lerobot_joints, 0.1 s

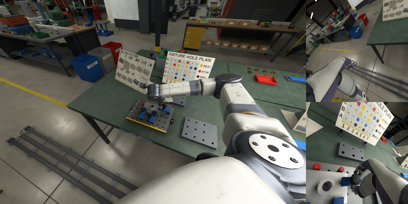R joints 74 52 -93 109 50 -105 135, 501 -322 955, 0 1 -100, 22 -97 -1, 29, tips 14 25 124, 23 70 125, 5 68 125, -10 43 56, -22 42 51. L joints -7 75 45 119 80 -95 18, 411 464 1216, 0 0 -100, -100 0 0, 96, tips 15 12 123, 21 -106 124, 4 -106 125, -13 -107 122, -28 -104 102. Torso joints 780. Base. Head -28 47. Camera 120 -38 1492, 61 -32 -73, -47 -88 0
{"right_j1.pos": 73.8, "right_j2.pos": 52.4, "right_j3.pos": -92.7, "right_j4.pos": 109.4, "right_j5.pos": 49.8, "right_j6.pos": -105.1, "right_j7.pos": 134.8, "right_grip.pos": 30, "right_thumb_x.pos": 14.5, "right_thumb_y.pos": 25.1, "right_thumb_z.pos": 124.2, "right_index_x.pos": 23.2, "right_index_y.pos": 70.0, "right_index_z.pos": 125.1, "right_middle_x.pos": 5.1, "right_middle_y.pos": 68.3, "right_middle_z.pos": 125.1, "right_ring_x.pos": -10.4, "right_ring_y.pos": 42.8, "right_ring_z.pos": 55.9, "right_little_x.pos": -22.0, "right_little_y.pos": 42.1, "right_little_z.pos": 50.8, "left_j1.pos": -6.7, "left_j2.pos": 74.8, "left_j3.pos": 44.6, "left_j4.pos": 118.7, "left_j5.pos": 80.3, "left_j6.pos": -95.2, "left_j7.pos": 17.6, "left_grip.pos": 100, "left_thumb_x.pos": 15.0, "left_thumb_y.pos": 12.0, "left_thumb_z.pos": 123.1, "left_index_x.pos": 21.1, "left_index_y.pos": -105.7, "left_index_z.pos": 124.2, "left_middle_x.pos": 4.0, "left_middle_y.pos": -106.2, "left_middle_z.pos": 125.3, "left_ring_x.pos": -12.6, "left_ring_y.pos": -106.9, "left_ring_z.pos": 121.5, "left_little_x.pos": -28.2, "left_little_y.pos": -104.4, "left_little_z.pos": 102.2, "t1.pos": 780.5, "forward.pos": 0.0, "left.pos": 0.0, "turn_left.pos": 0.0, "pan.pos": -27.8, "tilt.pos": 46.6}

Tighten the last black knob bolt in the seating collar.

{"right_j1.pos": 75.6, "right_j2.pos": 58.2, "right_j3.pos": -96.4, "right_j4.pos": 115.7, "right_j5.pos": 42.3, "right_j6.pos": -93.8, "right_j7.pos": 118.7, "right_grip.pos": 38, "right_thumb_x.pos": 14.5, "right_thumb_y.pos": 20.2, "right_thumb_z.pos": 124.2, "right_index_x.pos": 23.2, "right_index_y.pos": 75.0, "right_index_z.pos": 125.1, "right_middle_x.pos": 5.1, "right_middle_y.pos": 73.3, "right_middle_z.pos": 125.1, "right_ring_x.pos": -10.6, "right_ring_y.pos": 43.0, "right_ring_z.pos": 55.8, "right_little_x.pos": -21.6, "right_little_y.pos": 42.1, "right_little_z.pos": 50.6, "left_j1.pos": -6.6, "left_j2.pos": 74.8, "left_j3.pos": 44.8, "left_j4.pos": 118.8, "left_j5.pos": 80.4, "left_j6.pos": -95.4, "left_j7.pos": 17.7, "left_grip.pos": 100, "left_thumb_x.pos": 15.0, "left_thumb_y.pos": 11.9, "left_thumb_z.pos": 123.1, "left_index_x.pos": 21.1, "left_index_y.pos": -105.6, "left_index_z.pos": 124.2, "left_middle_x.pos": 4.0, "left_middle_y.pos": -106.2, "left_middle_z.pos": 125.3, "left_ring_x.pos": -12.6, "left_ring_y.pos": -106.9, "left_ring_z.pos": 121.5, "left_little_x.pos": -28.2, "left_little_y.pos": -104.4, "left_little_z.pos": 102.2, "t1.pos": 779.8, "forward.pos": 0.0, "left.pos": 0.0, "turn_left.pos": 0.0, "pan.pos": -27.7, "tilt.pos": 46.6}
